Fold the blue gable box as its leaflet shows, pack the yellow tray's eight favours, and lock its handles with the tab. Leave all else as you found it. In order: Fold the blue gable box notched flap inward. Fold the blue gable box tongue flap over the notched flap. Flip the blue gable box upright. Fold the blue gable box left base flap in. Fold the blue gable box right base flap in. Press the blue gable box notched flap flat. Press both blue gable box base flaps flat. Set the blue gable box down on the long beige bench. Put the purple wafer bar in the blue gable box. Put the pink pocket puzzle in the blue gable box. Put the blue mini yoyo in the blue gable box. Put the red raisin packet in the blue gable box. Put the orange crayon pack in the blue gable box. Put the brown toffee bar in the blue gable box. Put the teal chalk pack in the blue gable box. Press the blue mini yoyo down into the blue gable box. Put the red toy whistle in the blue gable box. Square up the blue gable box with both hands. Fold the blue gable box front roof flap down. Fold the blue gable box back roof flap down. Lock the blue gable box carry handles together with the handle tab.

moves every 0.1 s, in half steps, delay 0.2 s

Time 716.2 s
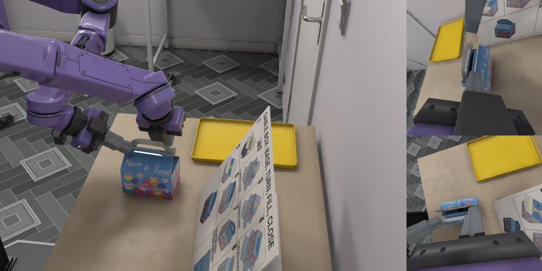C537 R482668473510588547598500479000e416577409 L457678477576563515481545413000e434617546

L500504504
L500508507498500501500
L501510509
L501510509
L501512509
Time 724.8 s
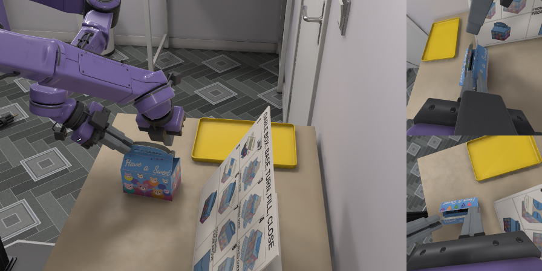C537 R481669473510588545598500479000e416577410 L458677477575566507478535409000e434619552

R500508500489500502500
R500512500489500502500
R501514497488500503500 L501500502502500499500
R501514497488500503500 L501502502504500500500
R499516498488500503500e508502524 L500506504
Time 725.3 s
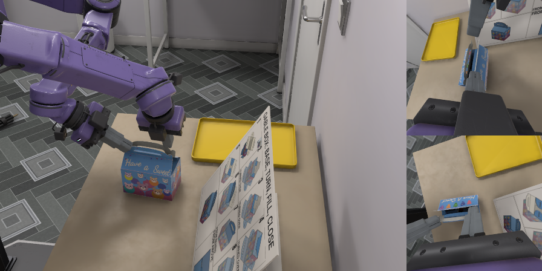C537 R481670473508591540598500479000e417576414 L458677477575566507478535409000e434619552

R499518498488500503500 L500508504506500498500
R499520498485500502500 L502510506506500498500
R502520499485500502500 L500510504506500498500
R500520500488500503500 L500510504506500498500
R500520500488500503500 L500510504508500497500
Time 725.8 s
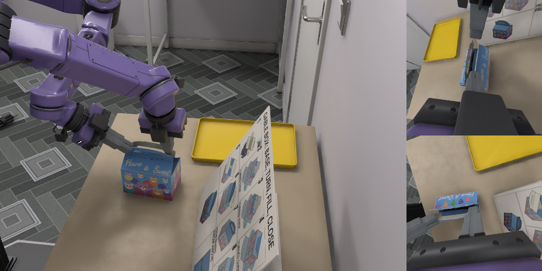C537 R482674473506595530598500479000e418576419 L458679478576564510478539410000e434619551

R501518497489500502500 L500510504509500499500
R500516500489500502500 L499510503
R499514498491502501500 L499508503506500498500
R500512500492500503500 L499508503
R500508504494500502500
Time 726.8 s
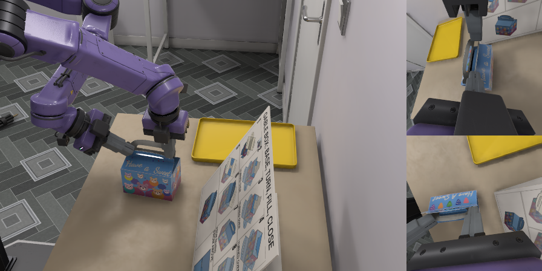C537 R482678474504598521598501479000e420577428 L458681479576563512479543412000e434619550

R504494521 L502504503488500503500
R503496517 L502504503488500503500
R502498511
hold
hold
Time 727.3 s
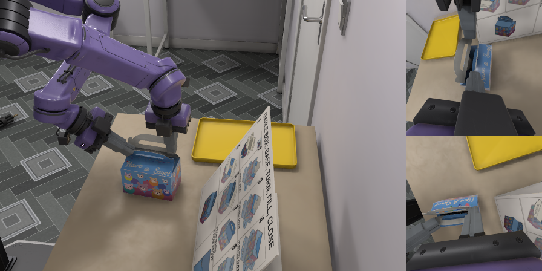C537 R483677479504598521598501479000e421578430 L458682480575566507478535409000e433622554

hold
hold
hold
R501498502 L498500501496500500500
R502498503 L499502503490500504500
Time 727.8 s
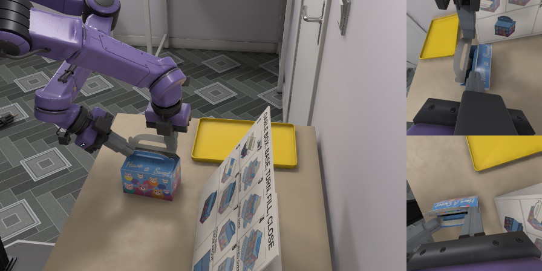C537 R483677479504598521598500479000e421578430 L458682480575566507478535409000e433622555

R502498506 L500506504484500505500
R502500506 L502508506480500506500
L502510506477500505500
R499500503 L500510504475500506500
L500508504477500505500e486528545
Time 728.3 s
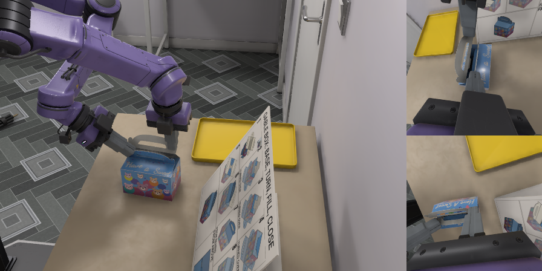C537 R483677480504598521598500479000e421578431 L458683481573568500477525406000e432625561

L500508504478500507500
L500506504480500506500
L500506504482500505500
L499506503486500504500
L499508503489500502500
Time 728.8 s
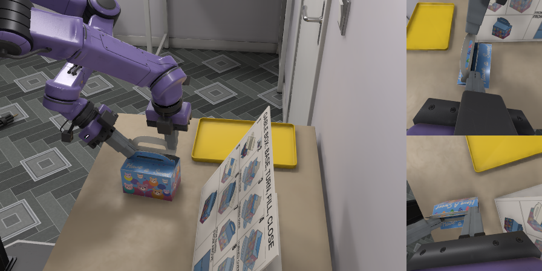C537 R483677480504598521598500479000e421578431 L459685481571570489477509403000e429629569

L501510502
hold
hold
hold
hold
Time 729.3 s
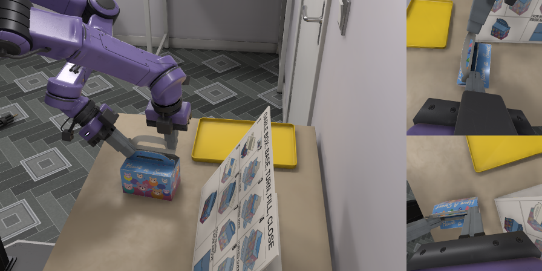C537 R483677480504598521598500479000e421579431 L458685482570570486476505403000e428630571

hold
hold
hold
hold
hold
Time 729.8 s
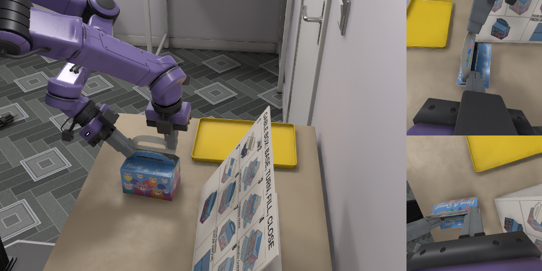C537 R483677480504598521598500479000e421579431 L458685482570570486476505403000e428630571

hold
hold
hold
hold
hold
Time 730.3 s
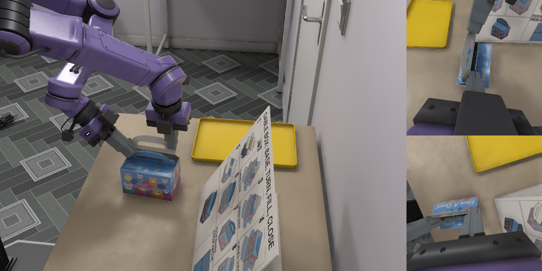C537 R483677480504598521598500479000e421578431 L458685482570570486476505403000e428630571

hold
hold
hold
R500498496 L502502499504500500500
R498494489 L502498499511500498500
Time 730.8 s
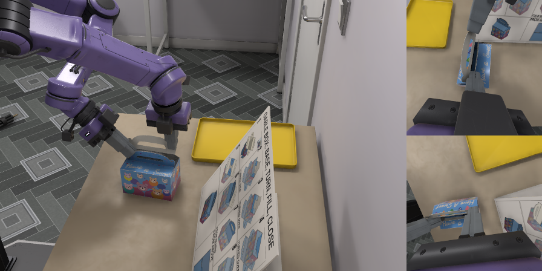C537 R483677480504598521598500479000e421578431 L458685482570570486476505403000e428630571

R496492479 L501494497517500497500
R496490474 L501490497518500495500
R495496473 L498490497518500495500
R494502475 L498494497514500496500
R494512480
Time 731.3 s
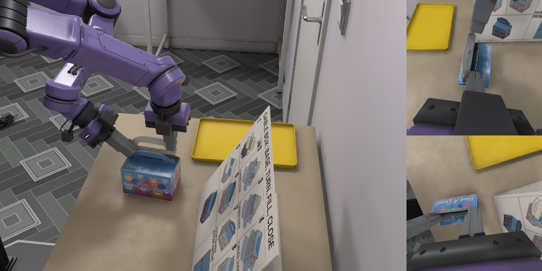C537 R482675476504598521598500479000e420576428 L459684481572569494477516404000e431627566

R496518486 L500500500504500500500
R497522492 L500498500
R499522498
R500518504
R502514511
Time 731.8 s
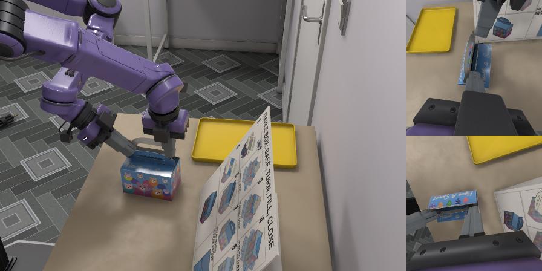C537 R482679473504598521598501479000e420578427 L458684481572569496477519405000e431626564

R503506517
R505500518
R505494518
R503494517
R503494512
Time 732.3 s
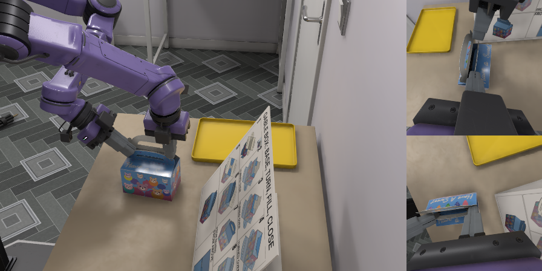C537 R483680476504598521598500479000e421579429 L458684481572569496477519405000e431626564

R501496509
R500498504
hold
hold
hold
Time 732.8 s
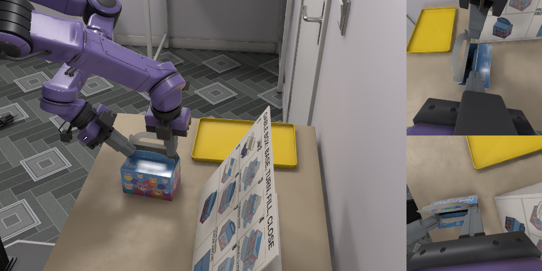C537 R483679478504598521598500479000e421579430 L458684481572569496477519405000e431626564

L501502502496500500500e494512509
L501506502491500501500
L502508503486500504500
L500508504483500503500
L499508503483500503500
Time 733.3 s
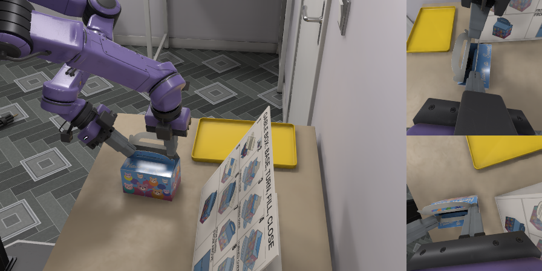C537 R483679478504598521598500479000e421579430 L459685481572569492477514404000e430628566

L499508503486500504500
L500508500490500504500
L500508500492500503500
hold
hold
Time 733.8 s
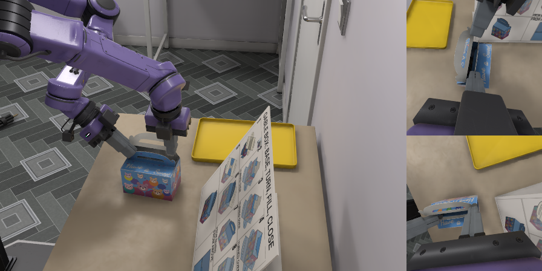C537 R483679478504598521598500479000e421579430 L459686482570570487476505403000e428630571

hold
hold
L500500500503500501500
L500498500506500498500
L499494498515500498500
L500490496520500494500
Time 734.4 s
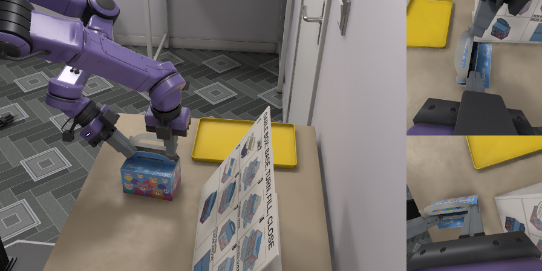C537 R483679478504598521598500479000e421579430 L459686482570570486476505403000e428630571

L498488494527500495500e517478449
L497488492532500491500
L496486490535500492500
L496484490537500491500
L498482489535500492500
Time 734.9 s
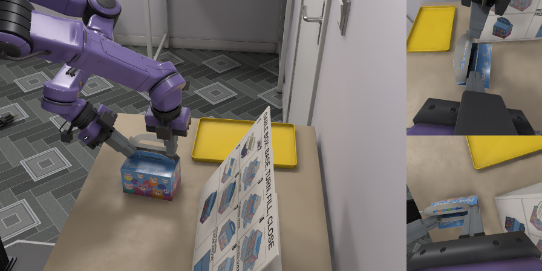C537 R483679478504598521598500479000e421579430 L458684481573568498477522405000e432626561

L498482489531500492500
L496482490
L496482490506500498500
R499498498 L497482492492500503500e500502507
R499496498 L498484494483500503500
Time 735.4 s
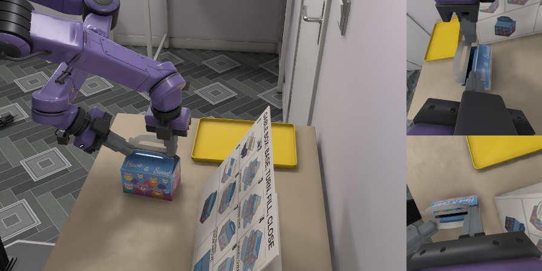C537 R483679478504598521598500479000e421579430 L458680479576564512478542412000e434619550

R498492494 L499488498477500505500
R497490492 L499490498477500505514
R498488489504500500500 L500492500482500505507
R497484492508500497500 L500494500488500503508
R499482491512500497500
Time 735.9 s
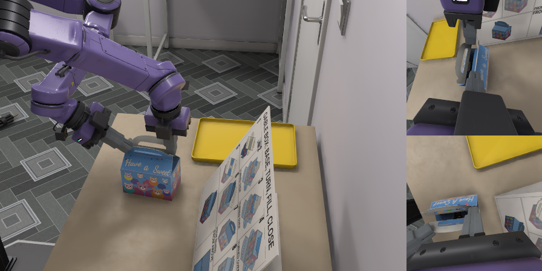C537 R483678477504598521598500479000e421578429 L458677478574567503478529407004e434621556

R497480492517500497500 L500500500498500501503
R496478490519500497500
R497474492523500495500
R497472492523500495500e484504437
R497472492523500495500
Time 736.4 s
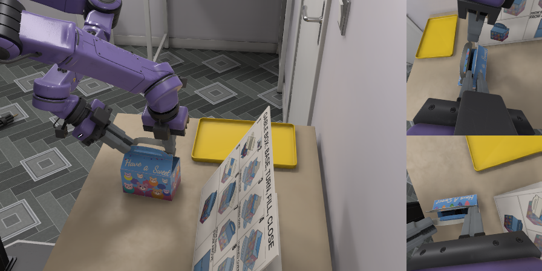C537 R482674475506595531598500479000e419576421 L458677478574568501477527406012e433622557

R497474492520500494500
R497478492518500495500
R497484495512500497500
R499488498509500499500
R498494501504500500500
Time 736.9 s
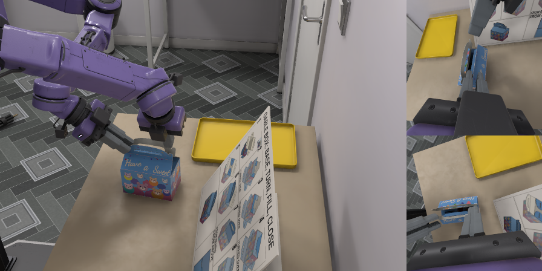C537 R482669473510589544598500479000e416577410 L458677478574568501477527406012e434622557

hold
hold
hold
hold
hold
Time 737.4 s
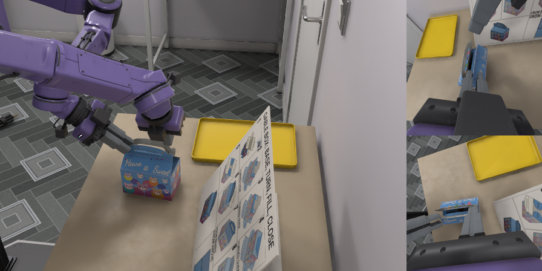C537 R482668473510588546598500479000e415577409 L458677478574568502477527406012e434622557

hold
L496496500
L491494501
L487490501496500500500
L485488502491500501505
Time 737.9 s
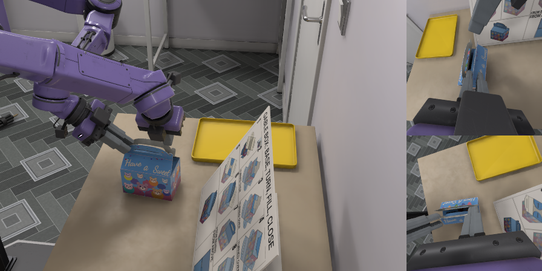C537 R482668473510588546598500479000e415577409 L457677478574568502477527406012e434621557

L485486507485500502500
L486486511480500506508e493516542
L491488515475500506500
L495492518475500506507
L503496517475500506500
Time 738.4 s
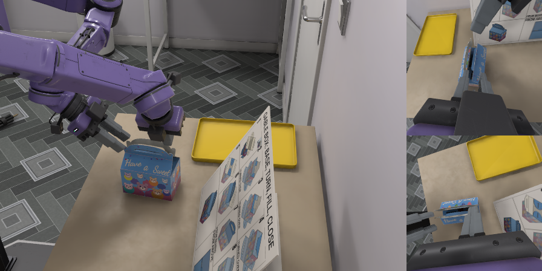C537 R482668473510588546598500479000e415577409 L454674479572569494477517404025e433623563

L507502512477500505503
L511508507483500503500
L514514503489500502500
L514518500494500502500
L515522498498500501497e489518505
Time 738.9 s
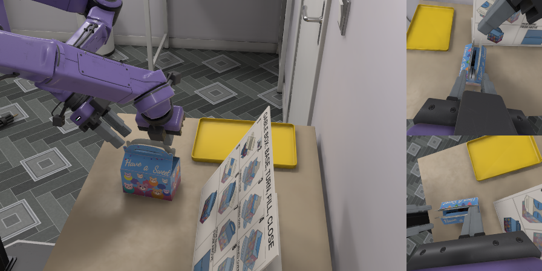C537 R481668473510588546598500479000e415577409 L455674482570570485476503403035e430627572

L514524496
L510526494500500500495
L506528494
L503526493499500498495
L498520494
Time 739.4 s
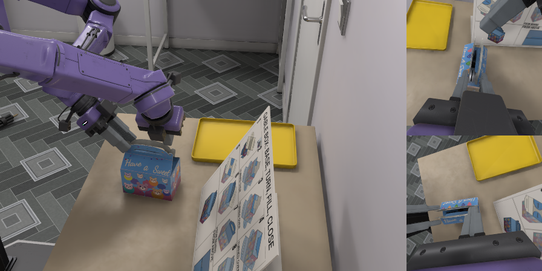C537 R482668473510588546598500479000e415577409 L458680481569570484477501403029e428630572

L498516494500500500496
L497510495
L498508497500500500496
L500504500
L501504502500500500496
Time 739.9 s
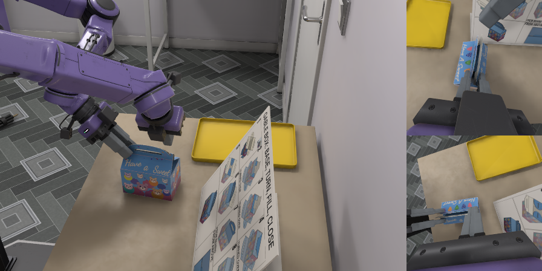C537 R482668473510588546598500479000e415577409 L458683480570570484477501403016e428631571

hold
L502500503500500500497
L500500504
L500500504
L500500504
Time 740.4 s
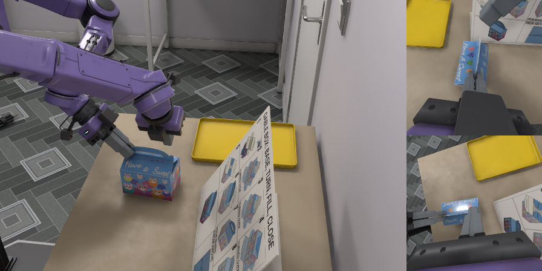C537 R482668473510588546598500479000e415577409 L458684480570570484477501403007e428631571

L500500504500500500493
L500500504
L500500504
L502500503
hold
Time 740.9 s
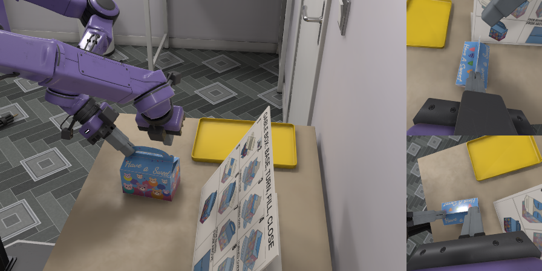C537 R482668473510588546598500479000e415577409 L458684481570570484477501403001e428631572

L501500502
hold
hold
L500500500500500500514
L500500500500500500506
hold
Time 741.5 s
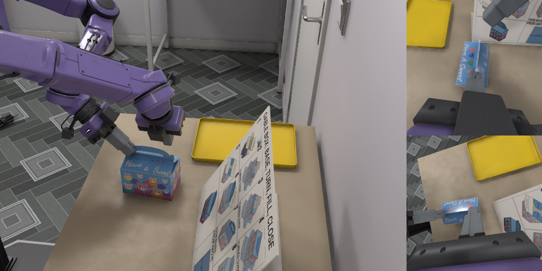C537 R482668473510588546598500479000e415577409 L459684481570570484476501403015e428631573

hold
L498498501
hold
hold
L500498500
L500496500500500500505
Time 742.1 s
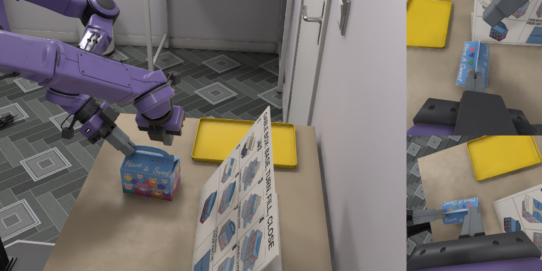C537 R482668473510588546598500479000e415577409 L459683481570570484476501403004e428631573

hold
hold
L500498500
hold
L500498500
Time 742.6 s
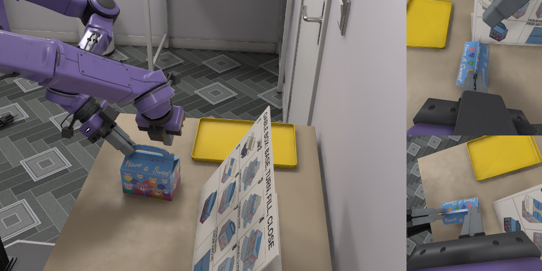C537 R482668473510588546598500479000e415577409 L459683481570570484476501403008e428631573

L500496500
hold
L498496501500500500503
hold
L500496500
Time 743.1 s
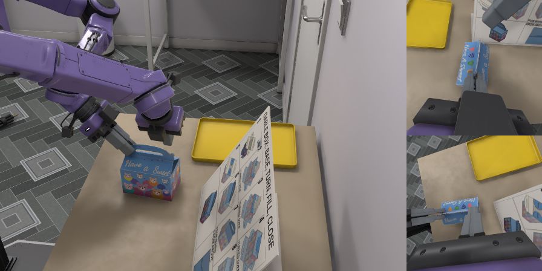C537 R482668473510588546598500479000e415577409 L459682481570570484476501403008e428630573

hold
L500496500500500500503
L500496500e497506502
hold
L500498500
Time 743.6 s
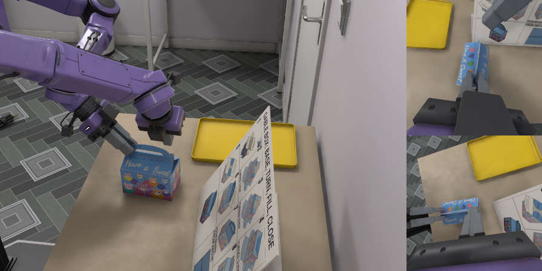C537 R482668473510588546598500479000e415577409 L459682481570570484476501403014e428630573

hold
hold
R499494498 L496496500500500500505
R498488497500500500514 L491492501500500500515
R497480495500500500509 L483484503
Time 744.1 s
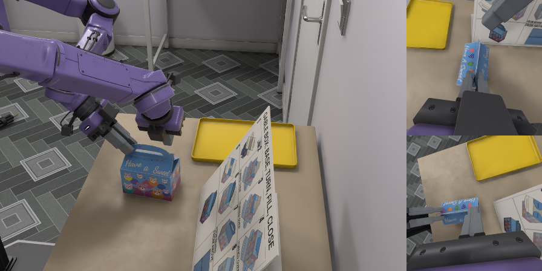C537 R482668473510588546598500479000e415577409 L459681481570570484476501403019e428631573

R496474493500500500515 L478480507500500500515
R494468490 L471474506
R489464486500500500519 L466472510500500500517
R484464479 L459466509
R482462476500500500519 L457464511500500500516
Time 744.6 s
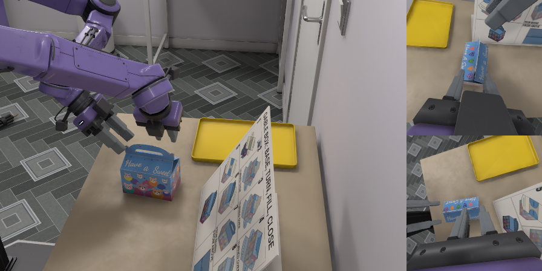C537 R480663472510588546598500479044e413574407 L454677483569570484476501403061e429629574

R480462472 L455462512e507484500
R480462472500500500515 L458464512500498500512
R481466474 L461466510
R483470477500500500510 L465470508500500500505
R484474479 L471474506
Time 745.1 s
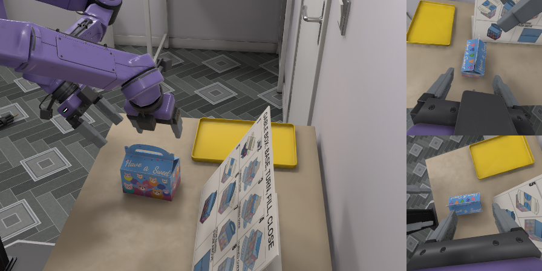C537 R477655466511588546598499479078e408568402 L445670485570570484477500403089e431625574

R487476482500500500507 L473478505
R489480486e484494482 L480482506
R493486488 L483486503
R495490492 L489492502
hold
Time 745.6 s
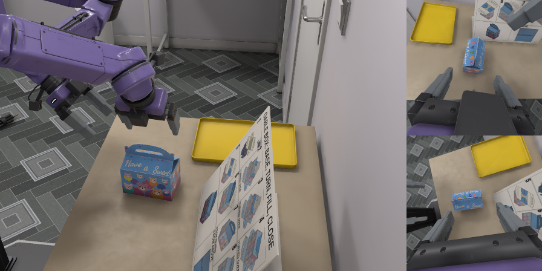C537 R474651463511588546598499478094e404565398 L440665486569570483476500403094e432622573

R499498498
hold
hold
hold
hold
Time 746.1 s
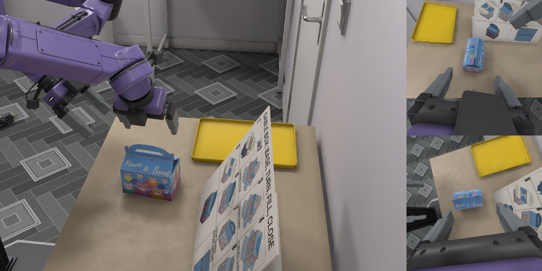C537 R474650462511588546598499479094e404565398 L440665486569570483476501403094e432621573

hold
hold
hold
hold
hold
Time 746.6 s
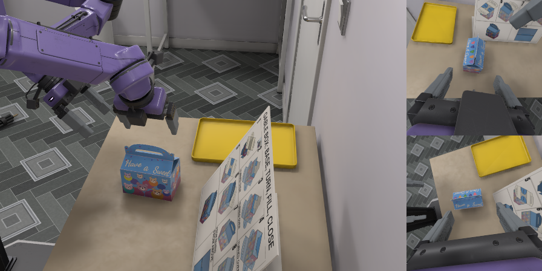C537 R474650462511588546598499479094e404565398 L440665486569570483476501403094e432621573

done
